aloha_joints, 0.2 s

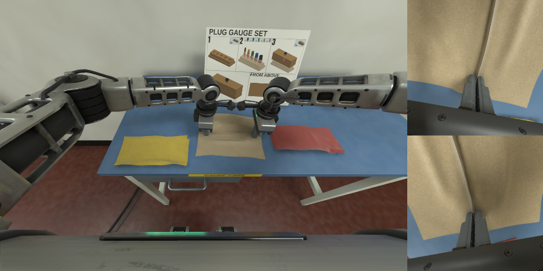R joints 87 45 -110 99 -97 68 -30, 438 -209 874, 0 0 -100, 100 -6 0, 3. L joints 76 9 -95 78 77 -80 -23, 450 -12 873, 1 0 -100, -100 7 -1, 2. Torso joints 457. Base. Head 0 54. Camera 112 0 1320, 58 0 -81, 0 -100 0
[1.323, 0.157, -1.663, 1.360, 1.349, -1.389, -0.406, 0.02, 1.513, 0.784, -1.925, 1.736, -1.686, 1.186, -0.524, 0.02, 0.457, 0.000, 0.000, 0.000, -0.002, 0.949]

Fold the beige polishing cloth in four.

[1.317, 0.157, -1.666, 1.356, 1.345, -1.386, -0.408, 0.04, 1.506, 0.782, -1.928, 1.729, -1.689, 1.182, -0.527, 0.01, 0.457, 0.000, 0.000, 0.000, -0.005, 0.948]
